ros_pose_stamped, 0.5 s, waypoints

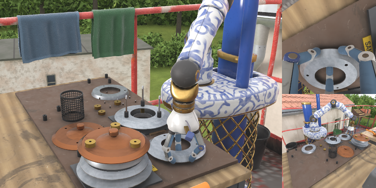R 419 397 835, -4 -3 -100, 57 -82 1, 49, tips 0 -30 146, 30 14 146, -29 19 147. Base. Camera 955 1092 1361, -46 -81 -36, -87 50 0
pose: {position: {x: 0.4194, y: 0.3970, z: 0.8353}, orientation: {x: 0.954, y: 0.298, z: -0.022, w: 0.011}}
gripper: {position: 0.0491}
thumb: {thumb_x: 0.0000, thumb_y: -0.0301, thumb_z: 0.1462}
index: {index_x: 0.0298, index_y: 0.0144, index_z: 0.1456}
middle: {middle_x: -0.0289, middle_y: 0.0187, middle_z: 0.1470}
base: {forward: 0.0000, left: 0.0000, turn_left: 0.000}

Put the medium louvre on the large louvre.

pose: {position: {x: 0.4190, y: 0.3965, z: 0.8464}, orientation: {x: 0.954, y: 0.298, z: -0.024, w: 0.012}}
gripper: {position: 0.0342}
thumb: {thumb_x: 0.0000, thumb_y: -0.0226, thumb_z: 0.1442}
index: {index_x: 0.0223, index_y: 0.0148, index_z: 0.1441}
middle: {middle_x: -0.0163, middle_y: 0.0091, middle_z: 0.1424}
base: {forward: 0.0000, left: -0.0001, turn_left: 0.000}
